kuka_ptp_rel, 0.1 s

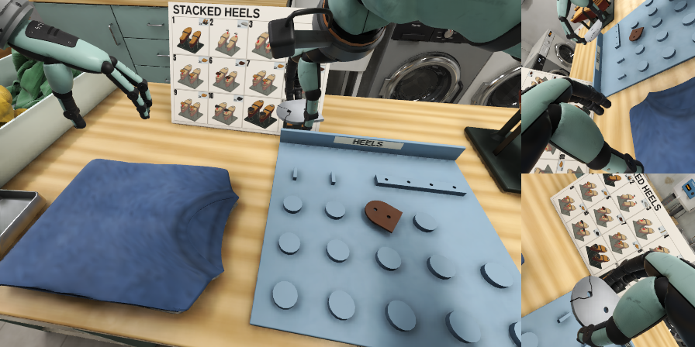R joints 117 56 -59 108 113 -111 102, 549 -57 219, 1 0 -100, 98 21 0, 55, tips 13 5 104, 17 73 105, 4 73 105. L joints 90 76 -33 99 146 -104 13, 529 207 219, 0 0 -100, -32 95 0, 70, tips 13 2 105, 18 -81 105, 3 -81 105. Torso joints 106. Base. Head 0 29. Camera 255 1 400, 67 0 -74, 0 -100 0

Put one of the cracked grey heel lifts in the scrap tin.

R: PTP_REL {A1 0.02, A2 0.05, A3 0.01, A4 0.08, A5 0.03, A6 -0.01, A7 0.05}
R: GRIP(40.5)
L: PTP_REL {A1 0.02, A2 0.03, A3 0.01, A4 0.08, A5 0.01, A6 0.01, A7 0.05}
L: GRIP(70.1)
SET_base({forward 0.1, left 32.5, turn_left 0.52})
